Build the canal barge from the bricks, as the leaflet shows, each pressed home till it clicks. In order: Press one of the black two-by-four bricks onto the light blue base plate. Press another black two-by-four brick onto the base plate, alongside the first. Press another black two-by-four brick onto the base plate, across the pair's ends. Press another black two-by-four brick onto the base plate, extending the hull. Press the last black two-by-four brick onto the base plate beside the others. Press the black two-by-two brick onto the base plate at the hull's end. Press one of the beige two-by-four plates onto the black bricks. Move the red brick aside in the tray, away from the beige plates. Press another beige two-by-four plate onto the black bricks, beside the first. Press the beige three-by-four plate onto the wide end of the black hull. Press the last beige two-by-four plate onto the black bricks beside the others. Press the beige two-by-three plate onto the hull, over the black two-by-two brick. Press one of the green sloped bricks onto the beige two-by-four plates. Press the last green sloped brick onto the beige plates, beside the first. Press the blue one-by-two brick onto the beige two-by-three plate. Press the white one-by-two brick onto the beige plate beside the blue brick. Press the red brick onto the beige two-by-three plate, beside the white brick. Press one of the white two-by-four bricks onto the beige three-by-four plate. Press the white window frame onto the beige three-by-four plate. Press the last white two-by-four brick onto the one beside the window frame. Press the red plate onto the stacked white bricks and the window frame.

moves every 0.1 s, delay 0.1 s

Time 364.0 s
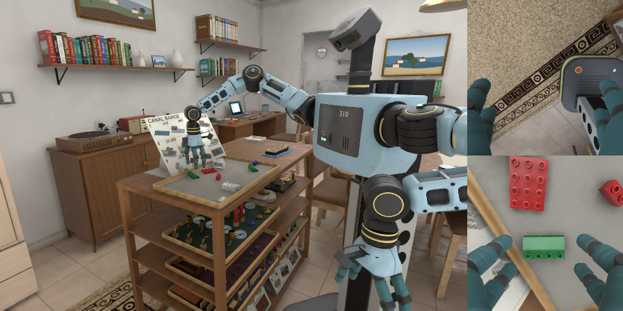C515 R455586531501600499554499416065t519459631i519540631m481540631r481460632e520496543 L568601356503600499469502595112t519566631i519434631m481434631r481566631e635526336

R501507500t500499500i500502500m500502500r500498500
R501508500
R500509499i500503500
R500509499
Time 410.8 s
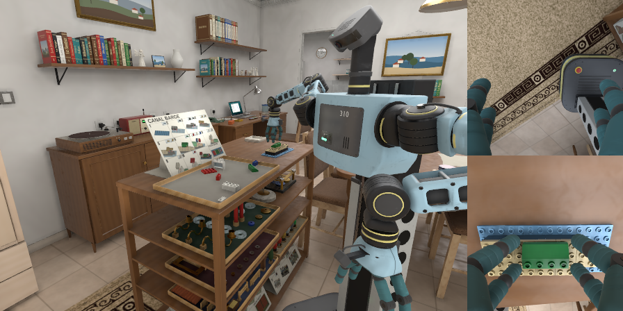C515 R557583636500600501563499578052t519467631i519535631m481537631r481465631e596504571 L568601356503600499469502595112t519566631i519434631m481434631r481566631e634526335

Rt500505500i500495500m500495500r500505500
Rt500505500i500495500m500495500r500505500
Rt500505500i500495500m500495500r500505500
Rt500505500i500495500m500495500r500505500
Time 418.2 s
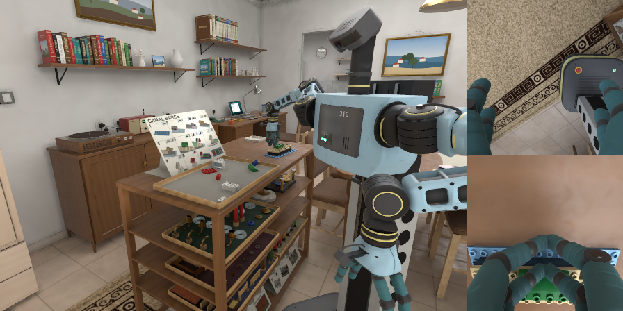C515 R556591638501600499562500578000t519498630i519507631m481504630r481495630e592508574 L568600357503600498469503595112t519566631i519434631m481434631r481566631e634526336

R499505495
R499508497
R499511498
R500511498
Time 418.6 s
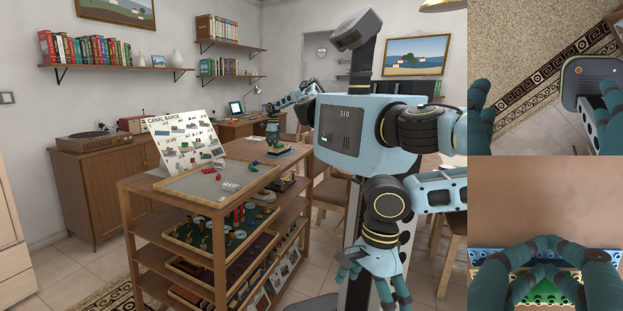C515 R556592637501600500562499578000t519498630i519507631m481504630r481495630e592509574 L568601356503600499469502595112t519566631i519434631m481434631r481566631e634526336

R500509498
R499506497
hold
R499502497500500500500
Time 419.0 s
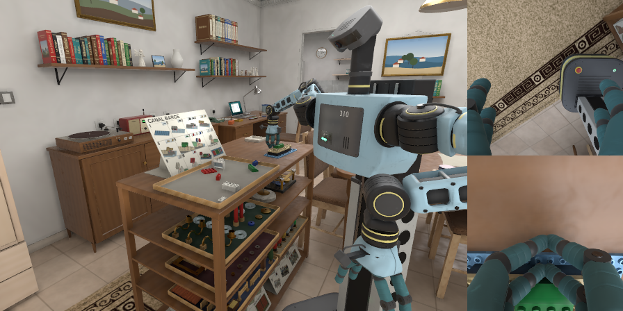C515 R556595637501600500562499578000t519498630i519507631m481504630r481495630e592510574 L568601356503600499469502595112t519566631i519434631m481434631r481566631e634526336

hold
R500501498
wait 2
R499497497
R499493498
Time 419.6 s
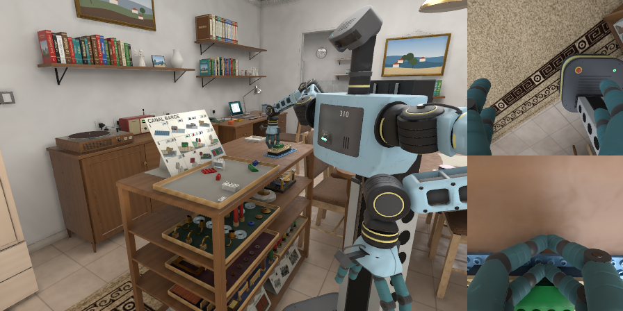C515 R556595637501600500562500578000t519498630i519507631m481504630r481495630e591510574 L568601356503600499469502595112t519566631i519434631m481434631r481566631e634526336

R498486498
R498481498
R498476497
R500474496m500469478
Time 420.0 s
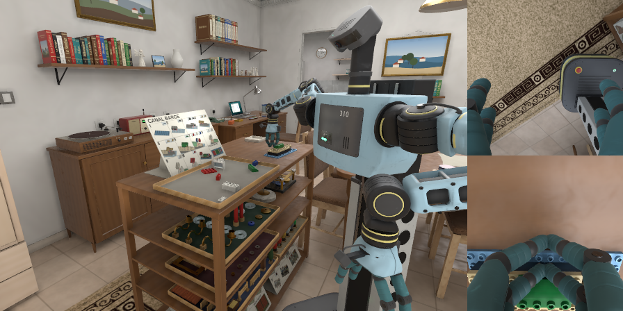C515 R556592637501600500562500578000t519498630i519507631m481504630r481495630e592509574 L568601356503600498469502595112t519566631i519434631m481434631r481566631e634526336

R502473494t500513492i500476485m500477485r500523486
R504473491500502500500t500501498i500491495m500493496r500507496
R507477487500507500500t500485501i500515500m500517501r500484501
R509481485500512500500t500490501i500508501m500509501r500492501
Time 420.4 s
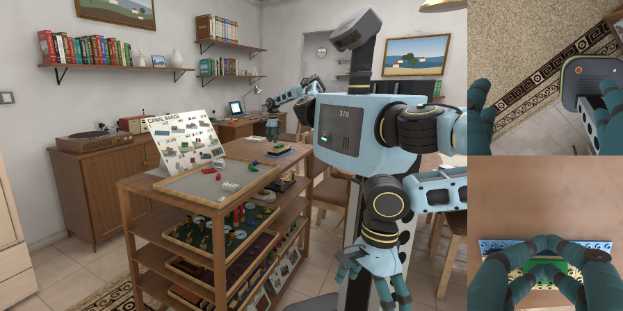C515 R556584636501600500562499578000t519496630i519507631m481505631r481494630e593505572 L568601356503600498469502595112t519566631i519434631m481434631r481566631e634526336

R509488485501515500500t500483501i500517501m500518501r500483501
R507493487501515501500t500477500i500523500m500523500r500477500
Rt500472500i500529500m500530500r500470500
R502499494500506500500t500478500r500477500
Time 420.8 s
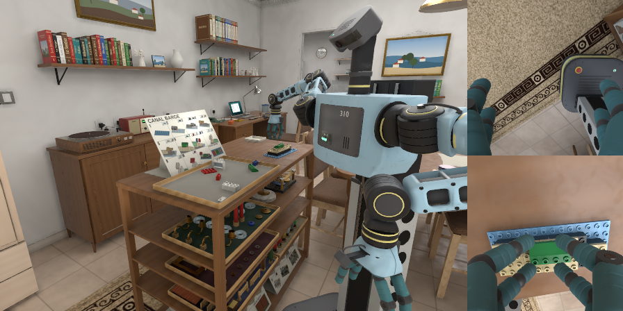C515 R559579632501600501572499569029t519477631i519522632m481522632r481478631e597500568 L568601356503600498469502595112t519566631i519434631m481434631r481566631e634526336

R500500497
hold
hold
hold
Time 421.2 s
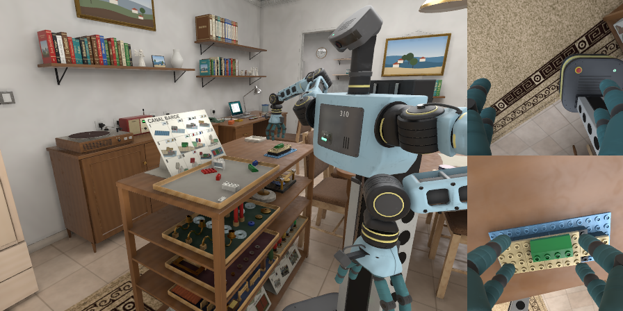C515 R559578632501600501576499565072t519456631i519544631m481544631r481456631e598499567 L568601356503600498469502595112t519566631i519434631m481434631r481566631e634526336

R498500496
R496500494
R491501490500499500500
R487501486500497500500
R482501482500494500500
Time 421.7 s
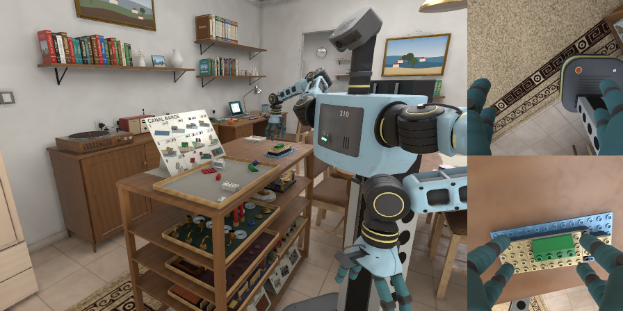C515 R558578630501600501576499565073t519455631i519545631m481545631r481455631e598498567 L568601356503600498469502595112t519566631i519434631m481434631r481566631e634526336

R478501477500492500500
R472502472500489500500
R468502467500486500500
R466503463500483500500
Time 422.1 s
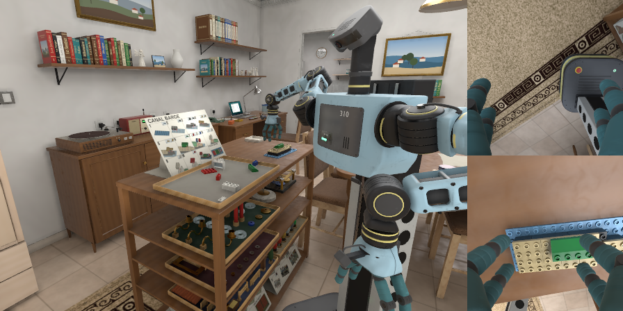C515 R552579625501600501571499571073t519455631i519545631m481545631r481455631e597496567 L568601356503600498469502595112t519566631i519434631m481434631r481566631e634526336

R466503460499481500500i500499500r500501500
R465504458499481501500m500499500e498503503
R466504457499480501500
R467504456500480500500
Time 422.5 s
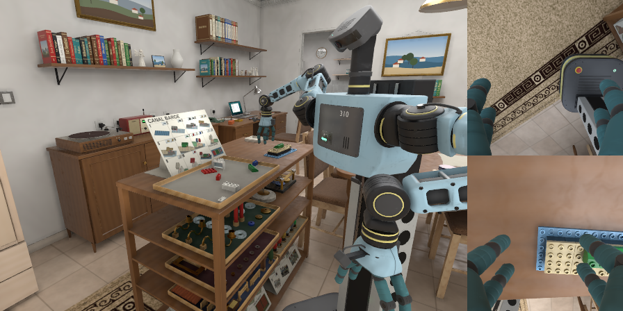C515 R542580613501600501556499583073t519455631i519544631m481545631r481456631e596494566 L568601356503600498469502595112t519566631i519434631m481434631r481566631e634526336

R469503455500480500500
R470503453500480500500t500504500i500494500m500494500r500506500
R471503452499480500500t500500499i500500499m500500499r500500499
R474504451499480500500t500504500i500494500m500495500r500506500
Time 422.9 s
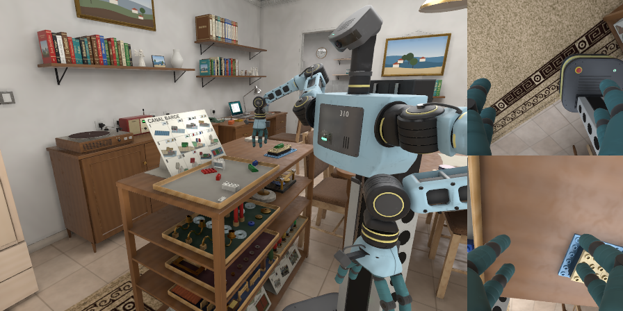C515 R532581600500600502536498593071t519456631i519543631m481543631r481457631e594493566 L568601356503600498469502595112t519566631i519434631m481434631r481566631e634526336

R477505450499479500500t500499500i500502500m500502500r500498500
R480505449499479501500
R483505447499480501500t500499500m500502500
R487506446499480500500e498504503
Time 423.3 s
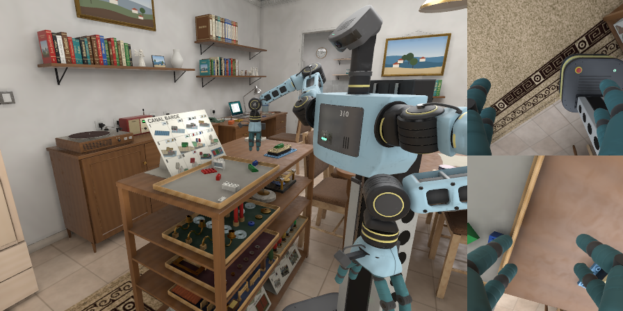C515 R525582585500600501515499599068t519457631i519542631m481542631r481458631e591493567 L568601356503600498469502595112t519566631i519434631m481434631r481566631e634526336

R490507445500480500500
R494508446500481500500
R499508449500482500500
R503508453499485500500
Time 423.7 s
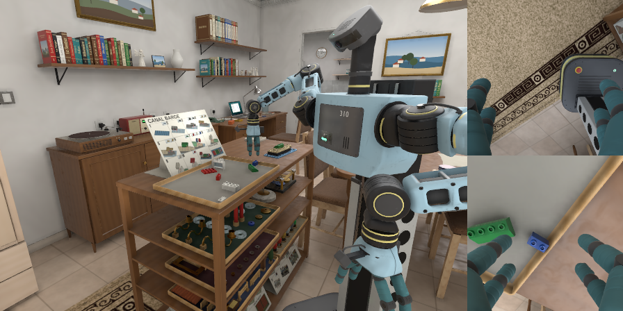C515 R522583568500600502493498600070t519457631i519543631m481543631r481457631e588493568 L568601356503600498469502595112t519566631i519434631m481434631r481566631e634526336

R505506458499487500500
R505505465499490500500
R505504472499493500500
R504504480
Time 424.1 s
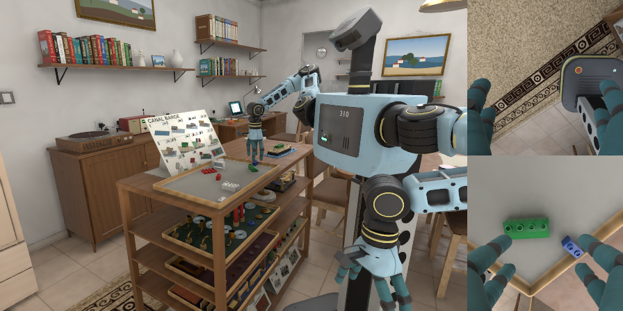C515 R524585555499600501478499598070t519457631i519543631m481543631r481457631e587493568 L568601356503600498469502595112t519566631i519434631m481434631r481566631e634526336

R503503486
hold
R500502495
hold
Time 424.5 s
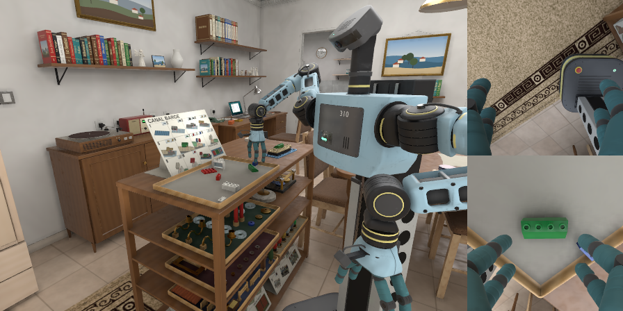C515 R525586550499600501475499597070t519457631i519543631m481543631r481457631e586493568 L568601356503600499469502595112t519566631i519434631m481434631r481566631e634526336

hold
R499501498
hold
R499501498
R498502498
R498504498
R498508498501499500500
R498511499
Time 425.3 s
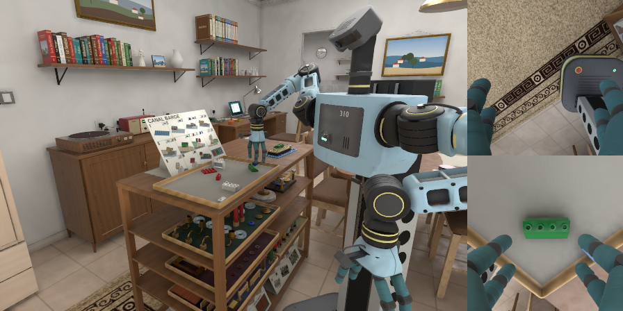C515 R525586550499600500475499597070t519457631i519543631m481543631r481457631e586493568 L568601356503600499469502595112t519566631i519434631m481434631r481566631e634526336

R498514499
R498516499500499499500
R498517499
R499517498
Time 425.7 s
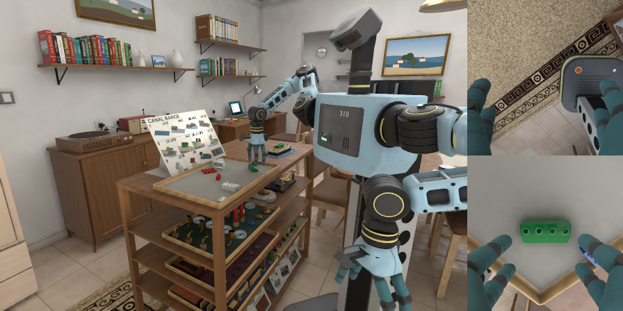C515 R525590550499600501474499597070t519457631i519543631m481543631r481457631e584493569 L568601356503600499469502595112t519566631i519434631m481434631r481566631e634526336

R499517498
R499515498
R499512498
R499509498
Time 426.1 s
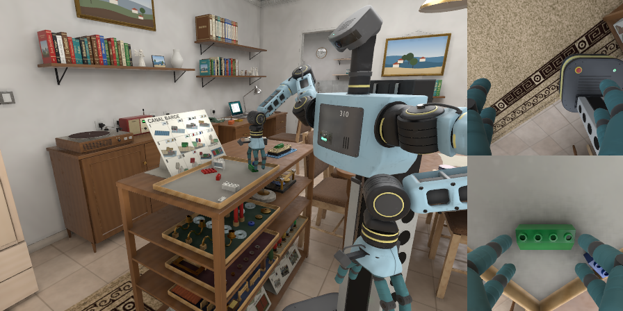C515 R525595550500600501473499596070t519457631i519543631m481543631r481457631e580495571 L568601356503600499469502595112t519566631i519434631m481434631r481566631e634526336

hold
hold
hold
hold
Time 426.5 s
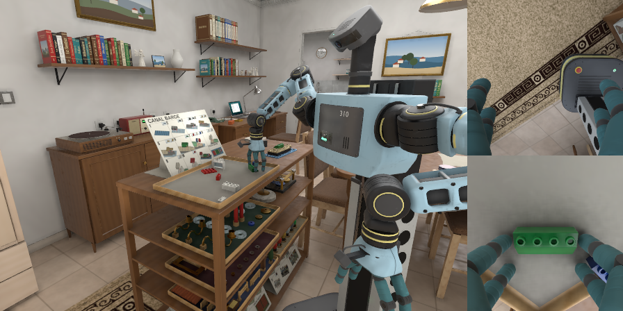C515 R525597550500600501474499596070t519457631i519543631m481543631r481457631e579495571 L568601356503600499469502595112t519566631i519434631m481434631r481566631e634526336

hold
hold
R498502498
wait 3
Rt500505500i500495500m500495500r500505500
hold
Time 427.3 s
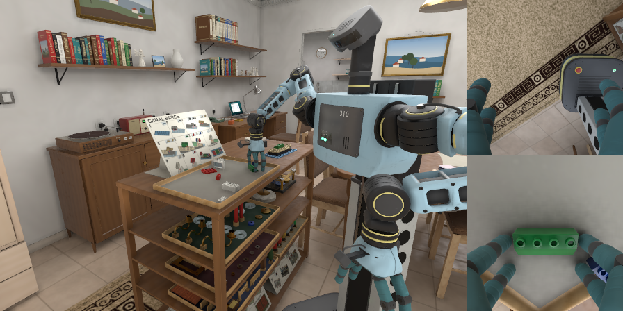C515 R525597550500600501473499596070t519457631i519543631m481543631r481457631e579496571 L568601356503600499469502595112t519566631i519434631m481434631r481566631e634526336

Rt500505500
Rt500505500i500495500m500495500r500505500
Ri500494500m500494500r500506500
Rt500513498i500479497m500480497r500520497
Rt500521496i500466492m500469492r500531492
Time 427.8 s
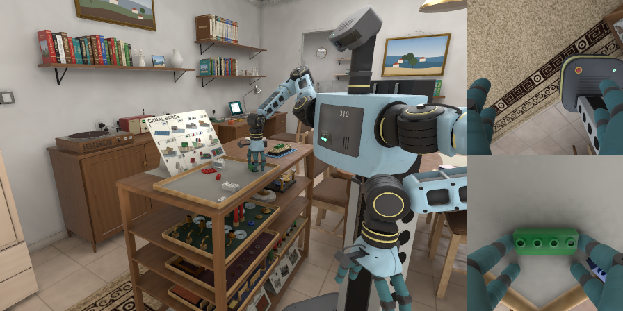C515 R525597550500600501473499596060t519463631i519539631m481535631r481465631e579496571 L568601356503600499469502595112t519566631i519434631m481434631r481566631e634526336

Rt500520496i500468492m500475493r500525493
Ri500472494m500488497r500512497
Rt500514498i500478496m500505502r500495502
Rt500511499i500483497m500512504r500488504
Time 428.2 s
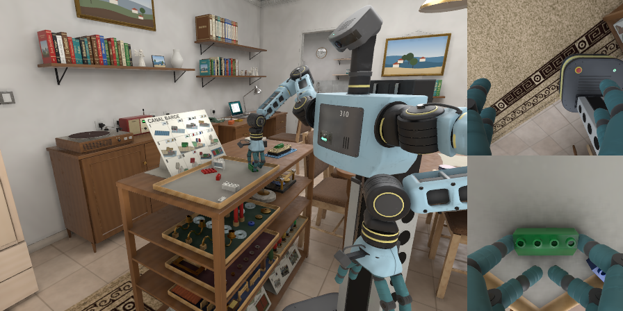C515 R525597550500600501474499596057t519464631i519538631m481510625r481490625e579496571 L568601356503600499469502595112t519566631i519434631m481434631r481566631e634526336

Rt500508500i500488499m500515504r500485504
R499497498t500506500i500490499m500513503r500487503e509495499 L499497499e504494502
R499489498t500506500i500491499m500510502r500490502e509487499 L499489499e504486502
R499479498t500505499i500492499m500507501r500493501e510478498 L499479499e504477502
